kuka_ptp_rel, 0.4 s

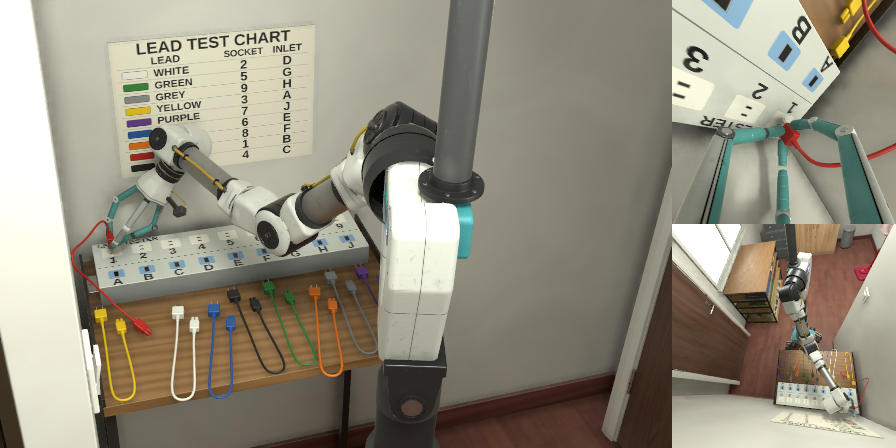R joints 30 26 36 62 31 -79 -67, 616 -638 898, 59 14 -79, 71 36 60, 14, tips 0 -5 196, 17 7 199, -15 6 198. Torso joints 519. Base. Camera 132 1085 2116, 0 -83 -56, -100 -2 3

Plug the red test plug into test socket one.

PTP_REL {A1 0.03, A2 0.00, A3 -0.17, A4 -0.82, A5 0.12, A6 0.75, A7 -0.29}
GRIP(0.4)
SET_thumb({thumb_x 0.0, thumb_y -1.2, thumb_z 0.1})
SET_middle({middle_x 0.0, middle_y 0.9, middle_z 0.9})
